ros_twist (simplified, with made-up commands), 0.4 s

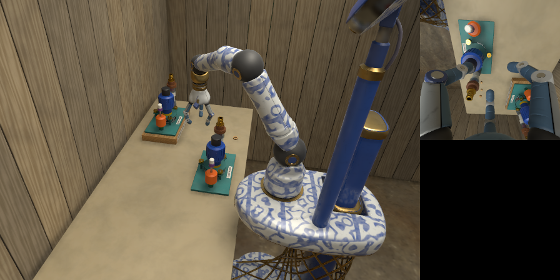R 422 -253 328, 0 0 -100, 88 -48 0, 70, tips 0 -43 146, 37 22 146, -37 22 147. Base. Camera 223 904 1042, 10 -81 -57, -99 -15 3

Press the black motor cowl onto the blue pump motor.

twist: {linear: {x: 0.007, y: 0.005, z: 0.004}, angular: {x: 0.00, y: 0.00, z: 0.00}}
gripper: {position: 0.070}
thumb: {thumb_x: 0.000, thumb_y: 0.000, thumb_z: 0.000}
index: {index_x: 0.000, index_y: 0.000, index_z: 0.000}
middle: {middle_x: 0.000, middle_y: 0.000, middle_z: 0.000}
cmd_vel: {linear: {x: 0.000, y: 0.000}, angular: {z: 0.000}}
